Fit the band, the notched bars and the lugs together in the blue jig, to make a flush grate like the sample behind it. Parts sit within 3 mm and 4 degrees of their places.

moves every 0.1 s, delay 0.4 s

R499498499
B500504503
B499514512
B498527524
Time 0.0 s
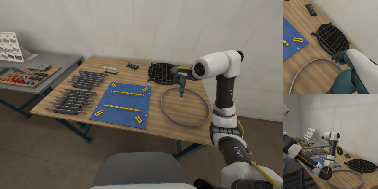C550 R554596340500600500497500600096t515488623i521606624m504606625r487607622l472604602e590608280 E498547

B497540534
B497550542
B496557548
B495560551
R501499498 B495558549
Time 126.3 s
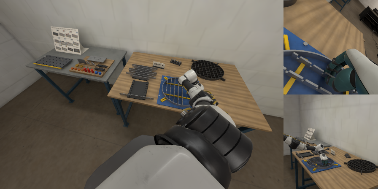C554 R624671381504600500596496474000t515540624i524554625m506554625r490543556l478542551e579603309 E462552

Rt500496500i500504500m500504500
Rt500496500i500504500m500504500
Ri500503500m500503500
Ri500502500m500502500r500499502l500499504
Rt500499500r500498506l500499503
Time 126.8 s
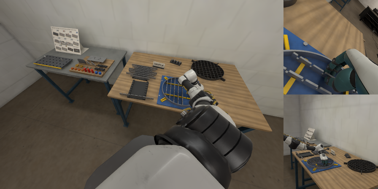C554 R624671381504600500596496474003t515538624i524556625m506556626r490543556l478542551e578603310 E462552

Rr500498506l501498506
Rr500500502l501500503
Rr500500502l500500503
Rt500499500r500500502l500500502
hold
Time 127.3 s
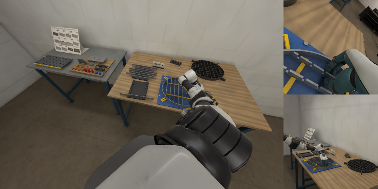C554 R624671381504600500596496474011t515534624i524560626m506560626r490541561l478540555e578603309 E462552

R499496498r500500502
R500492498r500500502l501500501
R499486498
R498480498
R496476498500499500500
R487477497500495500500l500499500
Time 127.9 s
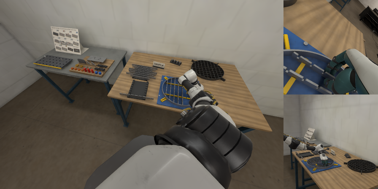C554 R624671381504600500596496474012t515533624i524560626m506560626r490541564l478540559e579603309 E462552

R476482496500491500500
R461489495499487500500
R451494495499484501500
R444498495499481501500
R442498495499479501500
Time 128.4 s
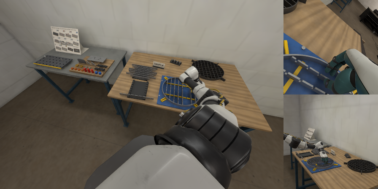C554 R621662381504600501597496478012t515533624i524560626m506560626r490541566l479539559e590596305 E462552

R442499495500479501500
R442499496500480501500
R442499496500480501500
R442498496499480501500
R442499496499480501500
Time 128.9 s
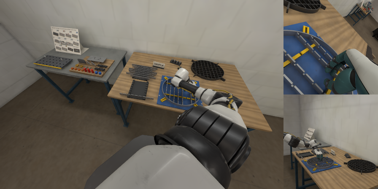C554 R596661379504600501600496509012t515533624i524560626m506560626r490541566l478539559e594597299 E462552

R441499496500479501500
R441499496500479500500
R441499496500479500500
R441499496500480500500
R442499496500480501500
